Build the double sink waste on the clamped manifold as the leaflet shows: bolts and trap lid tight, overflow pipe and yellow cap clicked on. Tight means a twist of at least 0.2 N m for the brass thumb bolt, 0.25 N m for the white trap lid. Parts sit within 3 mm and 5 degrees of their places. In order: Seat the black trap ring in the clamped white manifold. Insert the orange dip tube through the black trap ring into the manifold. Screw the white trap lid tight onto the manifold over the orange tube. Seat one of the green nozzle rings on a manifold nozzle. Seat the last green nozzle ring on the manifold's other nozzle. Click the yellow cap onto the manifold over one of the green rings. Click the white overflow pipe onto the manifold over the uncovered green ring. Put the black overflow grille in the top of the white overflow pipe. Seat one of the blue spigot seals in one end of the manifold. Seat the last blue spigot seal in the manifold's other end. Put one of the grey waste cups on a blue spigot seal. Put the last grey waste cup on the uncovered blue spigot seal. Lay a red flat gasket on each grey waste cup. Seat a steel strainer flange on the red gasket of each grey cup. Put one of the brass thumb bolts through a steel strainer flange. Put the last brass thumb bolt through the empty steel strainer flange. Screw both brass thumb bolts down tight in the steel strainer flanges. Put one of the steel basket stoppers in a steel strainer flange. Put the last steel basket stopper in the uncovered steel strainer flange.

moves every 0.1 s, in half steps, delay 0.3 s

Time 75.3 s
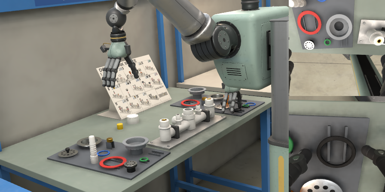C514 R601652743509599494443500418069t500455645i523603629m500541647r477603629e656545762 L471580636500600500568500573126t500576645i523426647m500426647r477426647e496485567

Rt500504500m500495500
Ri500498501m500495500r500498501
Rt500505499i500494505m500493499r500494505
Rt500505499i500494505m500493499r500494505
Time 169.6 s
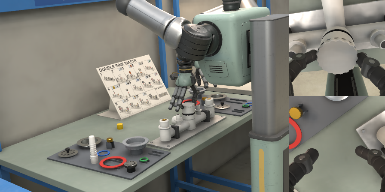C514 R562621757500600500530500405053t500464645i523601631m500535646r477603629e626526782 L536626690500600500590500543052t500536645i523416643m500466646r477416643e483509666

L501500498500612500500
L501502498500610500500
L501500498500604500500e510486501
L501500498500588500500
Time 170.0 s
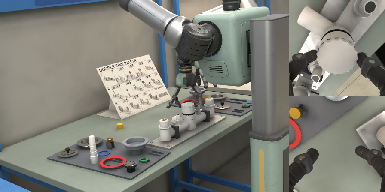C514 R562621757500600500530500405053t500464645i523601631m500535646r477603629e626526782 L536627690500600500592501461052t500536645i523416643m500466646r477416643e485506666

L501502498500554500500
L501500498
hold
L501500496500500500500
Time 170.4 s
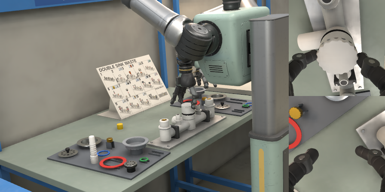C514 R562621757500600500530500405053t500464645i523601631m500535646r477603629e626526783 L536627690500600500550500413052t500536645i523416643m500466646r477416643e487504666

hold
Lt500492499i500496498m500514498r500496498
Lt500497500i500499499m500505500r500499499
Lt500501500i500501500m500499500r500501500
L501498496i500501501r500501501
L501496498500492500500t500501500
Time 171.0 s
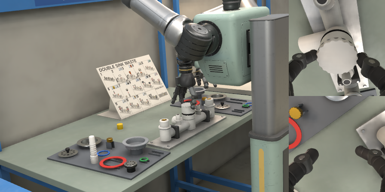C514 R562621757500600500530500405053t500464645i523601631m500535646r477603629e626526783 L536627690500600500550500413053t500537645i523414642m500466647r477414642e487504666

L501494498500456500500t500501500m500500499
L501494498500418500500t500504500i500498499m500497500r500498499e491506495
L501496496500396500500t500506500i500492495m500494500r500492495
L501498496500392500500i500488491r500488491
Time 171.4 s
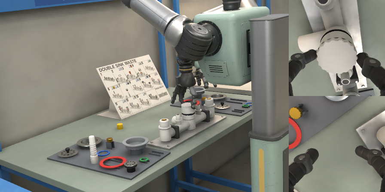C514 R562621757500600500530500405053t500464645i523601631m500535646r477603629e626526783 L536626690500600500561500421056t500538645i523415643m500464646r477415643e487504666

L501498498500390500500t500503500i500492494r500492494e487514500
L501498498502388501500i500489491r500489491
L501498498502388501500i500490491r500490491
L501500498500388500500e490514499
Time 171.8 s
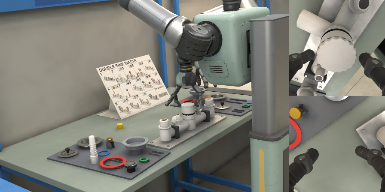C514 R562621757500600500530500405053t500464645i523601631m500535646r477603629e626526782 L537626690500600500600500490066t500543645i523408638m500459646r477408638e485507665

L501500498500388500500
L501500496502390501500i500494495r500494495
L501500496502390501500e489514501
L501500496500388500500i500497497r500497497
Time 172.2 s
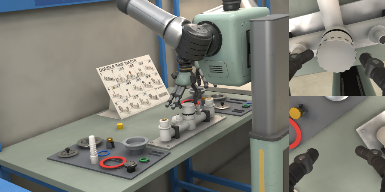C514 R562621757500600500530500405053t500464645i523601631m500535646r477603629e626526782 L537626691500600500572500569067t500543645i523403634m500459646r477403634e482510665

L499498498500388500500i500498498r500498498
L499498498500388500500e488512497
L499498498500386500500
L501500498500388500500i500499499r500499499
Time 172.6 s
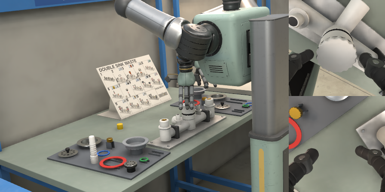C514 R562621757500600500530500405053t500464645i523601631m500535646r477603629e626526782 L537626691500600500497500600067t500543645i523399631m500459646r477399631e480514665

L502500499500386500500e491516502
L501498496502388501500
L501498496502388501500
L499500496500386500500e490512497
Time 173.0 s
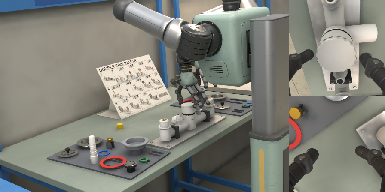C514 R562621757500600500530500405053t500464645i523601631m500535646r477603629e626526782 L537626691500600500422500563067t500543645i523398629m500459646r477398629e478517665

L501498498500388500500
L501498496500390500500
L501500496500398500500
L499500496500412500500e494508498
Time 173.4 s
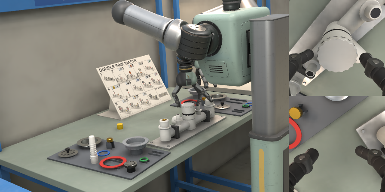C514 R562621757500600500530500405053t500464645i523601631m500535646r477603629e626526782 L537626691500600500402500482067t500543645i523398629m500459646r477398629e477519665

L499498498502446501500
hold
hold
L501500496
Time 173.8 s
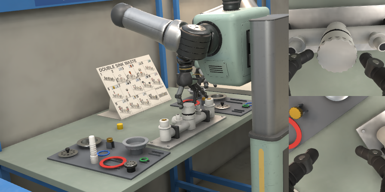C514 R562621757500600500530500405053t500464645i523601631m500535646r477603629e626526782 L536626691500600500431500428067t500543645i523398629m500459646r477398629e476521665

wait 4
L501500496
hold
hold
hold
L501502498t500497500m500504500
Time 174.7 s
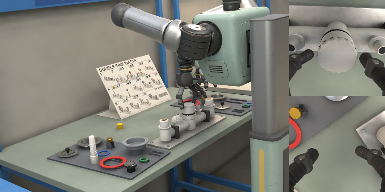C514 R562621757500600500530500405053t500464645i523601631m500535646r477603629e626526782 L537626690499600500431500428067t500543645i523398629m500459646r477398629e476522666

L501506498t500495500m500505500
Lm500505500
Lt500495500m500505500
Lt500495500m500505500
L501500498501506498500t500499500m500501500
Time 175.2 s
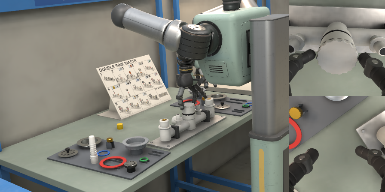C514 R562621757500600500530500405053t500464645i523601631m500535646r477603629e626526782 L537627691499600500431500428059t500540645i523398629m500462646r477398629e476522666

L501500498501542498500t500494499i500502502m500510498r500502502
L499500498500582500500t500487498i500506505m500519496r500506505
L499500498499604502500t500483497m500524494e508486502
L501500498500612500500i500506505r500506505
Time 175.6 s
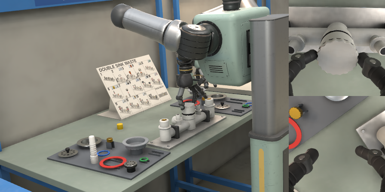C514 R562621757500600500530500405053t500464645i523601631m500535646r477603629e626526782 L537627691500600500417501444054t500538645i523398630m500466646r477398630e476522665

L501500498500612500500t500483496i500506505m500524494r500506505
L501500498500612500500t500484497i500507505m500522495r500507505e508484500
L501498498500612500500t500486497i500507505m500521495r500507505
L499498496500612500500i500507504m500520496r500507504
